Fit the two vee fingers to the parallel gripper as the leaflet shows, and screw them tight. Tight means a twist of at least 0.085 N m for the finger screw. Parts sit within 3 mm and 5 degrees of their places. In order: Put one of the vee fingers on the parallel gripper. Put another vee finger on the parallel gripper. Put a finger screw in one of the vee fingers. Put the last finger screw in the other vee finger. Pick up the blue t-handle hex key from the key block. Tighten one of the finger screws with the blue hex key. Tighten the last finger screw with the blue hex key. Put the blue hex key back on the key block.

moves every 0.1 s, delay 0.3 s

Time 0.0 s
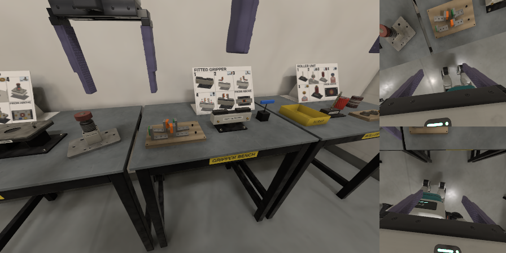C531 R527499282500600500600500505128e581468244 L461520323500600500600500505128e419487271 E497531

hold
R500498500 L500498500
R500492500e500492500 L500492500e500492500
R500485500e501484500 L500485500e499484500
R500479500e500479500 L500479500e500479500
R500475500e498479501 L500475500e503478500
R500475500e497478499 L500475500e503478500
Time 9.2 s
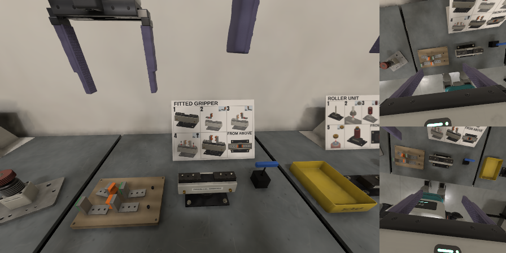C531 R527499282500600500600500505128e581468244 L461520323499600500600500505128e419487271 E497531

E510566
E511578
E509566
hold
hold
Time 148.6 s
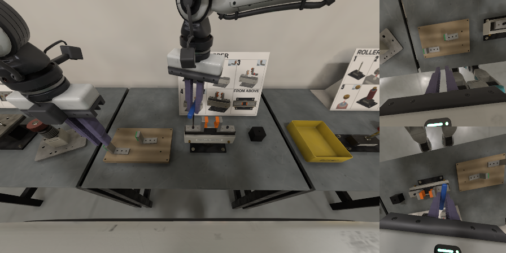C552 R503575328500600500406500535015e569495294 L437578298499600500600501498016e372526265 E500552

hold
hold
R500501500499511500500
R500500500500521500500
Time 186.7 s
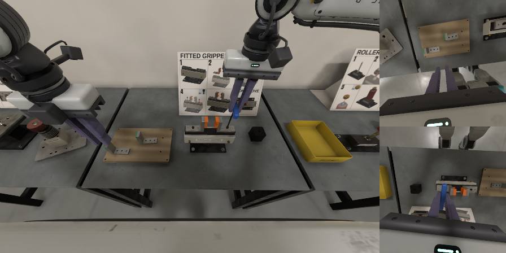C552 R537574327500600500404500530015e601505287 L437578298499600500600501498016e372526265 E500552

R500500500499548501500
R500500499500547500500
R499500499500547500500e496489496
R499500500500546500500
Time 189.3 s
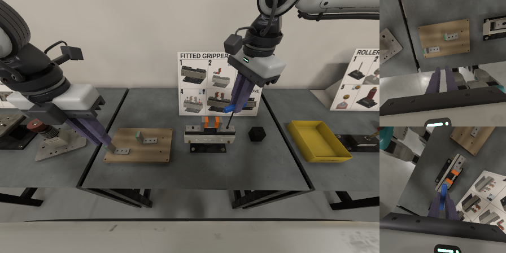C552 R537572327500600500442500582015e600501286 L437578298499600500600501498016e372526265 E500552

R500500500500445500500e501506503
R500500500500445500500
R500500500500445500500
R500501500500445500500
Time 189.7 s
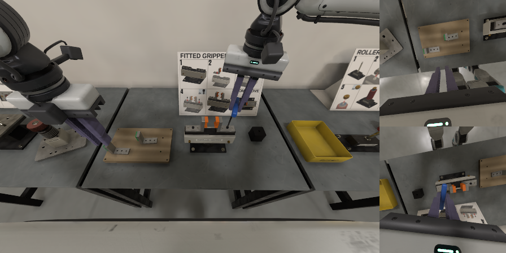C552 R537573327500600500401500512015e601505287 L437578298499600500600501498016e372526265 E500552

R500500500500445500500
R500499500500445499500e500505502
R500499500500445499500
R499500500500445500500
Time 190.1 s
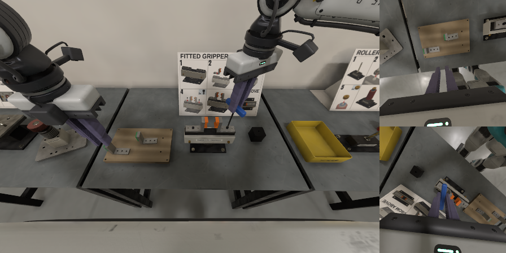C552 R537573327500600500424500435015e602510288 L437578298499600500600501498016e372527265 E500552

R500500500500445500500
R501500500500445500500e500505501
R500500500500445500500
R500500500500445500500
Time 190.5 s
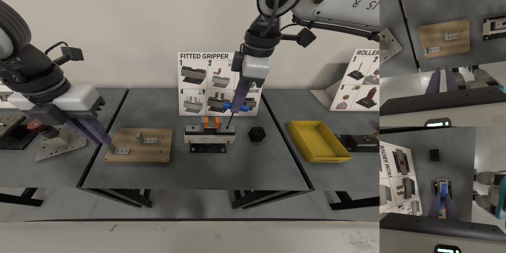C552 R537573327500600501497501400015e602513289 L437578298499600500600501498016e372527265 E500552

R500500500500445499500
R500500500500445499500e499503502
R500500500500445500500
R500500500500445500500
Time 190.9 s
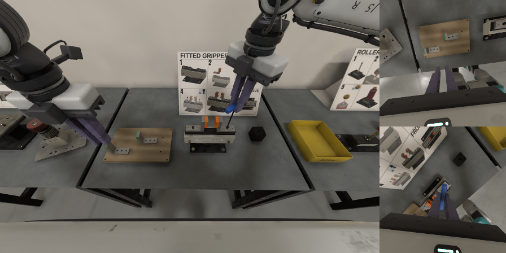C552 R537572327499600501564501423015e602514290 L437578298499600500600501498016e372526265 E500552

R500500500500447499500
R500500500500457499500
R500500500500469500500
R500500500500483500500
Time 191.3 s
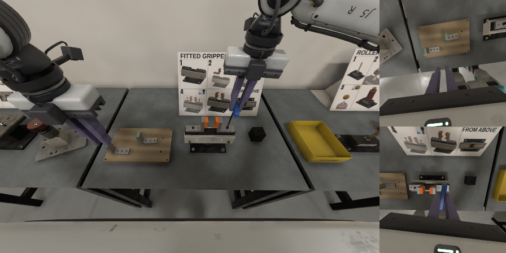C552 R537573327499600500600501496015e602517290 L437578298499600500600501498016e372527265 E500552

R500500500500494500500
hold
hold
hold
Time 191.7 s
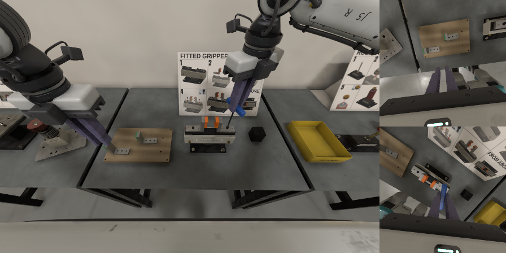C552 R537573327500600500590500544015e602519291 L437578298499600500600501498016e372526265 E500552

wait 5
R500501499e501497499
R500503499
R500503500
R500504500
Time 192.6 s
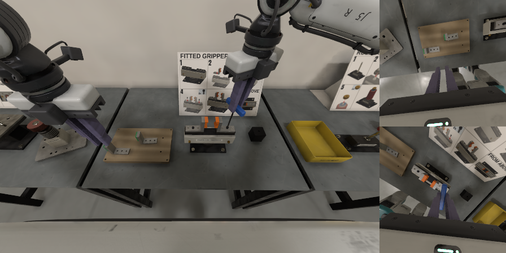C552 R537573327500600500590500544015e602519291 L437578298499600500600501498016e372527265 E500552

R500504500
hold
hold
R500501500500510500500
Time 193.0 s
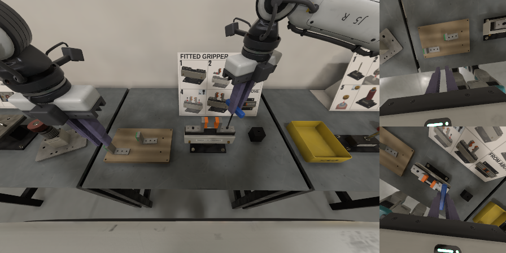C552 R537575327500600500590500544015e602519291 L437578298499600500600501498016e372527265 E500552

R500501500500521500500
R500501500500533501500
R500501500500543501500
R500501500499547500500e500494498
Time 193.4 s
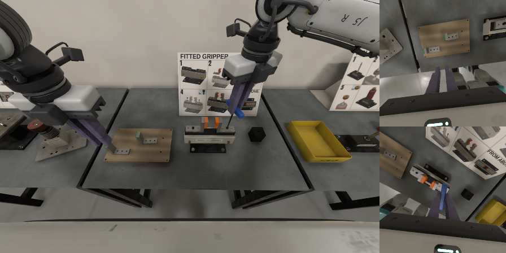C552 R537575327500600501594500534015e602519291 L437578298499600500600501498016e372527265 E500552

R500501500499548500500
R500501500500548500500
R500501500500548500500
R500501500500548501500
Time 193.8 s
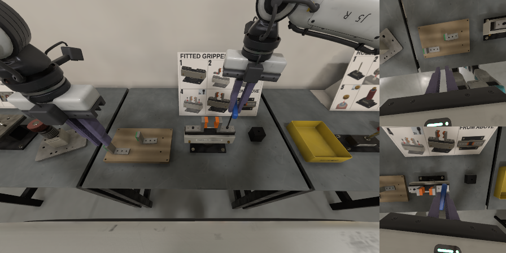C552 R537574327500600500593500463015e602516290 L437578298499600500600501498016e372526265 E500552

R500501500500547500500e500493498
R500501500500547500500
R500501500500548500500
R501501500500548501500
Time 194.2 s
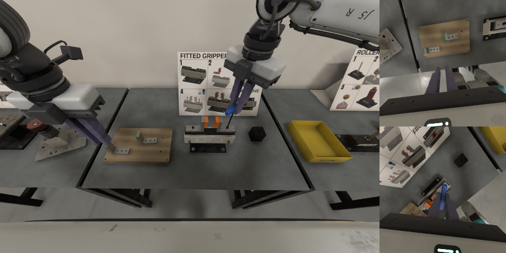C552 R537574327500600501553501415015e602516290 L437578298499600500600501498016e372526265 E500552

R501501500500548501500
R500501500500548500500e499492498
R500501500499547500500
R500501500499547500500
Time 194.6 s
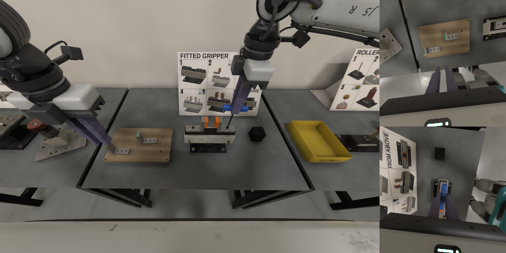C552 R537574327500600501484501401015e602513289 L437578298499600500600501498016e372526265 E500552

R500501499500548500500
R500501499500548500500
R500501500499547500500e498491498
R500501500499547500500
